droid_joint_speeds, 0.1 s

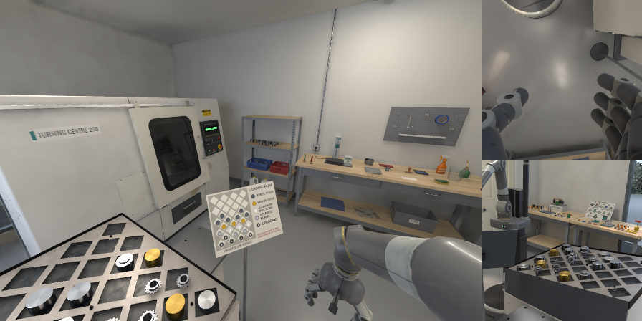R joints -7 4 3 122 -17 55 -73, 494 70 228, 12 0 -99, 34 94 4, 97, tips 0 -61 176, 30 59 178, 0 59 178, -30 59 178. Torso joints 828. Base. Head 23 19. Camera 24 192 843, 88 37 -32, 39 -92 0

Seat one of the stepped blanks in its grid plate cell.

[0.00, 0.00, 0.00, 0.00, 0.00, 0.00, -0.01, 0.36, 0.000, 0.000, 0.000, 0.000, 0.000, 0.000, 0.000, 0.000, 0.000, 0.000, 0.000, 0.000, 0.000, 0.027, 0.000, 0.19, 0.00, 0.00]
